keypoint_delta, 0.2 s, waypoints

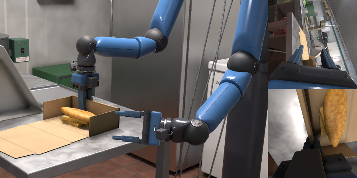R -164 470 1570, -2 100 -3, -65 -4 -76, 13. L -29 421 1225, -99 -1 14, 6 -93 36, 60. Base. Camera 512, 1 25 97, 100 -4 0

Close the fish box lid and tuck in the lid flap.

R496500509481499478502498495 L498503501499501496500504502 B500500500
